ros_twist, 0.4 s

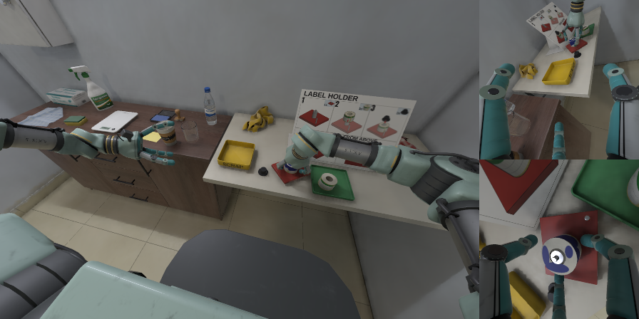R 602 -81 46, 46 0 -89, -89 2 -46, 77, tips 0 -46 146, 40 23 146, -40 23 146. L 464 371 161, 50 -81 -30, -85 -53 1, 142, tips 0 82 147, 71 -41 147, -71 -41 147. Base. Camera 104 22 545, 67 17 -72, 25 -97 0

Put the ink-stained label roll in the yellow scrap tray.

right_twist: {linear: {x: 0.000, y: 0.001, z: -0.002}, angular: {x: 0.00, y: 0.00, z: 0.00}}
right_gripper: {position: 0.072}
right_thumb: {thumb_x: 0.000, thumb_y: 0.010, thumb_z: 0.000}
right_index: {index_x: -0.011, index_y: -0.005, index_z: 0.000}
right_middle: {middle_x: 0.008, middle_y: -0.006, middle_z: 0.000}
left_twist: {linear: {x: 0.000, y: 0.000, z: 0.000}, angular: {x: 0.00, y: 0.00, z: 0.00}}
left_gripper: {position: 0.142}
left_thumb: {thumb_x: 0.000, thumb_y: 0.000, thumb_z: 0.000}
left_index: {index_x: 0.000, index_y: 0.000, index_z: 0.000}
left_middle: {middle_x: 0.000, middle_y: 0.000, middle_z: 0.000}
cmd_vel: {linear: {x: 0.000, y: 0.000}, angular: {z: 0.000}}
